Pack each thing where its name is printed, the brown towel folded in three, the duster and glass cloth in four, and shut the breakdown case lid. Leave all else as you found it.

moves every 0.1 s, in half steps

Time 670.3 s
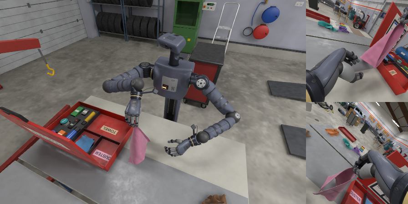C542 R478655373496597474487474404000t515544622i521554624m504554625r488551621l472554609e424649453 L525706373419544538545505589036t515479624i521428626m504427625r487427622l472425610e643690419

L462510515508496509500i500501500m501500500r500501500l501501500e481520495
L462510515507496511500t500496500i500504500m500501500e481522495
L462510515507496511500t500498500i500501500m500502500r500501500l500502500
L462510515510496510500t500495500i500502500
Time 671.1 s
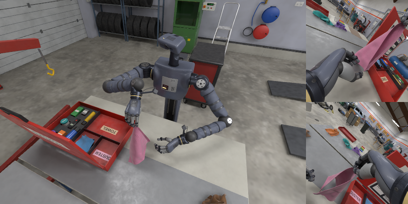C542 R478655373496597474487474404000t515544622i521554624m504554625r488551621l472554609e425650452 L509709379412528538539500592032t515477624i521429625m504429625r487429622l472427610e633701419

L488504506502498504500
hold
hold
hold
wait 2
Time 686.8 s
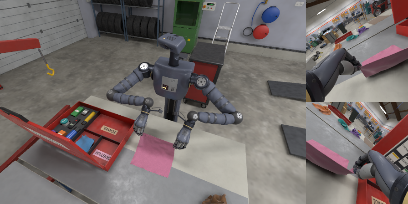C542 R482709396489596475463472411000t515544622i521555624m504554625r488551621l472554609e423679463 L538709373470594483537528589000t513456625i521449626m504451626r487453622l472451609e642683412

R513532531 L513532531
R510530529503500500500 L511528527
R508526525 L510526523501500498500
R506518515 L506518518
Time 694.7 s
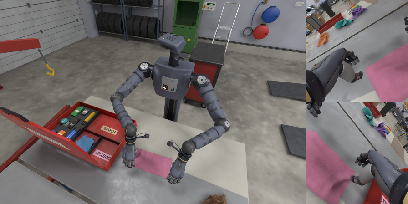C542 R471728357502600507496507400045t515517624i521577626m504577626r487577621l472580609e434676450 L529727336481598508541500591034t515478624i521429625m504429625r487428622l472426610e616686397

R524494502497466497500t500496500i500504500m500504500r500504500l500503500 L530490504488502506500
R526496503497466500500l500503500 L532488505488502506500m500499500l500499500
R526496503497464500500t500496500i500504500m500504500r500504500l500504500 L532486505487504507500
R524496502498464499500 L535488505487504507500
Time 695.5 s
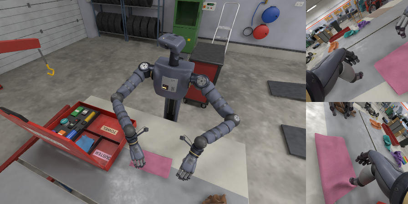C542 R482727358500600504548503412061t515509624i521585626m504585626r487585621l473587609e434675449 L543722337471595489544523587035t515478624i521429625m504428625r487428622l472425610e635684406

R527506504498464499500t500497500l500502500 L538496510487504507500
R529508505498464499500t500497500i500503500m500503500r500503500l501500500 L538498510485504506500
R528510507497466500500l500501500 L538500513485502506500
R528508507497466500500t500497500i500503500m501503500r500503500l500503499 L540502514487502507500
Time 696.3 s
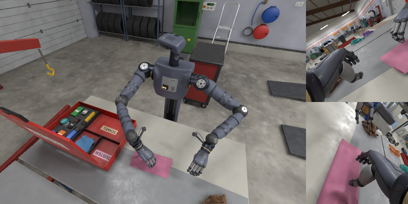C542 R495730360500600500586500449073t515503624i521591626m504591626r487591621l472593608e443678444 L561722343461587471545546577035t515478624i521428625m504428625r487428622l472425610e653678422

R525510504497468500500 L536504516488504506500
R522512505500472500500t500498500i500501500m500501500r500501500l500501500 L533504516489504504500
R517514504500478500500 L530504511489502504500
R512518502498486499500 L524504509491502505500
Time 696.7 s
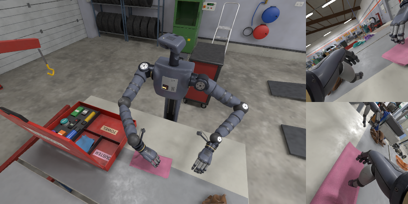C542 R499733361500600499594499467075t515501624i521592626m504592626r487592621l472593608e449679441 L567723345457583465545554571035t515478624i521428625m504428625r487428622l472425610e658678430

R506522502 L518504507
R500522503500498500500 L515502507496500502500
R497514500 L510500503496500502500
R498508499 L506502502
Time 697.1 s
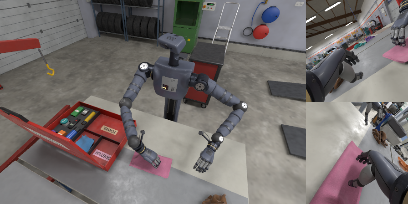C542 R499737361501600499595499468076t515501624i521592626m504592626r487592621l472593608e451681441 L570723346455581462544557569035t515478624i521428625m504428625r487428622l472425610e659680434

hold
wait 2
R500500500
R502504501
R504508501
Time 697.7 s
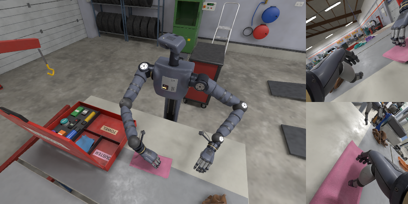C542 R499738361501600499595499468076t515501624i521592626m504592626r487592621l472593608e451681441 L570724346455581462544557569035t515478624i521428625m504428625r487428622l472425610e659680434

R504510501
R503508500
R503508500499502502500
R500506500
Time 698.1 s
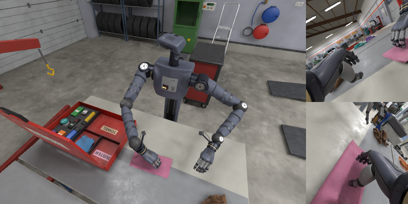C542 R500739361500600499595499468076t515501624i521592626m504592626r487592621l472593608e452682441 L570724346455581462544557569035t515478624i521428625m504428625r487428622l472425610e659680434

R499504502
R500504500
R500504500
R500504500
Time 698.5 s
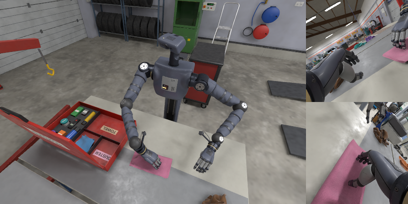C542 R500741361500600498595500468076t515501624i521592626m504592626r487592621l472593608e452683441 L570724346455581462544557569035t515478624i521428625m504428625r487428622l472425610e659680434

R500504500
R500504500
R500504500
R500504500
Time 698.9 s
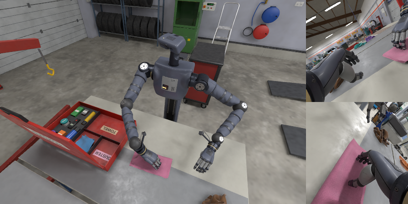C542 R500741361500600498595500467076t515501624i521592626m504592626r487592621l472593608e453683441 L570724346455581462544557569035t515478624i521428625m504428625r487428622l472425610e659680434

R499504502
R499504502m500501500
R499506502
L500500500
R500500500m500501500
hold
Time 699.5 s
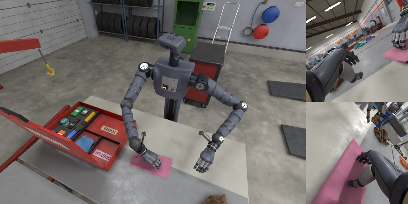C542 R500742361500600498595499467076t515501624i521592626m504592625r487592621l472593608e453683441 L570724346455581462544557569035t515478624i521428625m504428625r487428622l472425610e659680435

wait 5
R499504502
R499506502
Rt500501500
R500508500
hold
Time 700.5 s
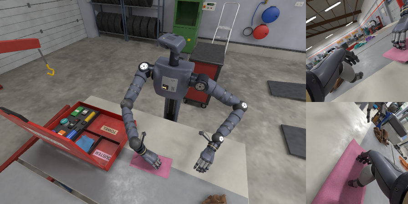C542 R500742361500600498595499467076t515501624i521592626m504592625r487592621l472593608e453683441 L570724347455581462544557569035t515478624i521428625m504428625r487428622l472425610e659680435

Rt500503500i500498500m500498500r500498500l500499500
R499510502t501509500i500497500r500495500l500496501
Rt501518500i500492500m500495500r500495500
Rt501524499i499488500m500493500r500495500l499499500
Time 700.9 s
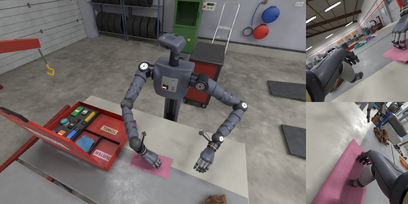C542 R500742361500600498595499467069t515506624i521589626m504590625r487588621l473586610e453683441 L571724347455581462544557569035t515478624i521428625m504428625r487428622l472425610e659680434

Rt501522499i500488500m500492500r500495500l499499499
Rt501514499i500491500m500492500r500492500l499496499
R498510499t501506499i500493499m500493500r500492500l499497499
Rt500498500i500497500m500497500r500496500l500495499
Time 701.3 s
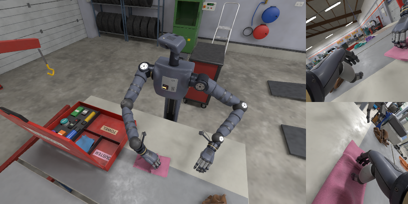C542 R501742361500600498595499468041t515525623i521580626m504582625r487581621l473581611e453683441 L571724347455581462544557569035t515478624i521428625m504428625r487428622l472425610e659680435

R497510500502500501500t500489501i500503500m500502500r500503500l500504499
Rt499484501i500506500m500505500r500507500l500507499
Rt499484501i500507500m500506500
Rt500486500i500506500l500503500
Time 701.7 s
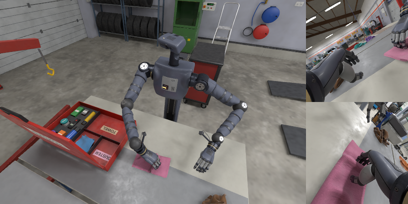C542 R501742361500600498595499468053t515515624i521583625m504584625r487585621l472586609e453683441 L571723347455581462544557569035t515478624i521428625m504428625r487428622l472425610e659680435

Rt500489500i500505500m500503500l500501500
Rt500492500m500502501
Rt500500501i500499501m500498501r500498500l500498500
Rt501511500i500495500m500498500r500494500l500495500
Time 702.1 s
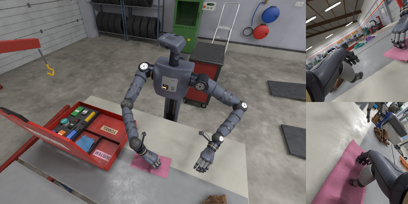C542 R500742361500600498595499468065t515505624i521586625m504585625r487585621l472586609e453683441 L570723347455581462544557569035t515478624i521428625m504428625r487428622l472425610e659680435

Rt501520499i500491500m500496500
Rt502526497i500488499m500495499
Rt502523497i500488499m500494500r500497500l500497500
Ri500490499m500493500r500494500l500494500
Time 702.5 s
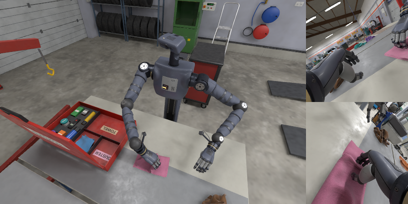C542 R501742361500600498595499468033t516529622i521576625m504580624r487579621l472581609e453683441 L571724347455581462544557569035t515478624i521428625m504428625r487428622l472425610e659680435

Rt500503500m500494500r500492500l500492500
Rt498482503i500505501m500501501r500501500l500502500
Rt498480503i500511501m500505501r500506500l500506500
R500500500500500500500t499482502i501512501m500506501
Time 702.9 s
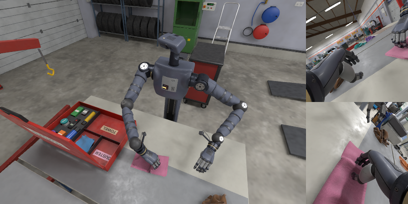C542 R501742361500600498595499468038t515524624i521576625m504577625r487577621l472580609e453683441 L571723347455581462544557569035t515478624i521428625m504428625r487428622l472425610e659680435

Rt500486501i501509501m500505501
R498504499t500490500i500503500m500502500
Rt500493500i500498500m500499500
Ri500496500
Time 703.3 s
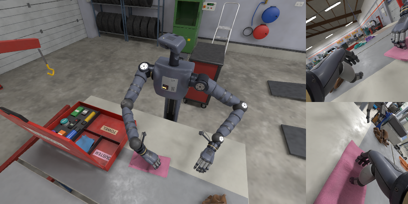C542 R501742361500600498595499468056t515511624i521583626m504581626r487580621l472582609e453683441 L571724346455581462544557569035t515478624i521428625m504428625r487428622l472425610e659680435

Ri500497500
Rt501500500
hold
R500498500t500502500i500499500
R500492500t500499500i500502500m500503500r500503500l500504500
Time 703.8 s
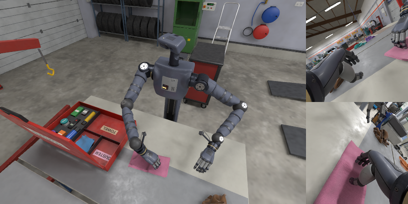C542 R501741361500600498595499468055t515510624i521580626m504580626r487580621l472582609e453683441 L570724346455581462544557569035t515478624i521428625m504428625r487428622l472425610e659680434

R497490500t500499500
R494490501500498500500t500499500i500503500m500504500r500504500l500503500
R490494502t500497500i500506500m500506500r500506500l501504500
R490498502501498498500t500499500i500503500m500503500r500503500l500502500
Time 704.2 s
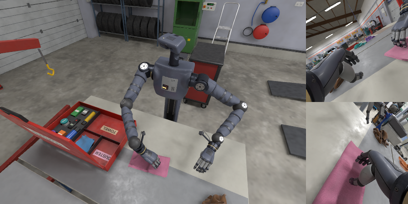C542 R499740361500600498595499469063t515508624i521585626m504586626r487586622l472589609e452682441 L570724346455581462544557569035t515478624i521428625m504428625r487428622l472425610e659680434

R490500502501496498500t500492500i500509500m500508500r500508500l501504499
R490500502501496498500t500497500i500503500m500502500r500502500l500502499
R490498502t500491500i500509500m500509500r500509500l500509497
R492500501500498500500l500506498
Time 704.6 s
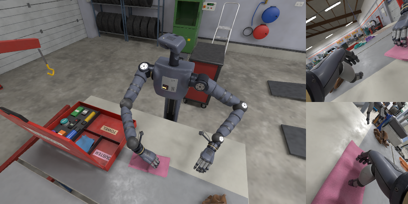C542 R497740362501600499596498471078t515500625i521594626m504593626r487594622l472595607e452682441 L570724346455581462544557569035t515478624i521428625m504428625r487428622l472425610e659680434

R496500502l500505498
hold
hold
hold
R500502500501500498500
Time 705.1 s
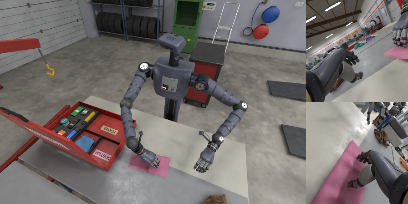C542 R497740362501600499596498471084t515497624i521596626m504596626r487597622l473595607e452682441 L570724346455581462544557569035t515478624i521428625m504428625r487428622l472425610e659680435

R500502500500500497500
R500502500
R500504500
R500504500
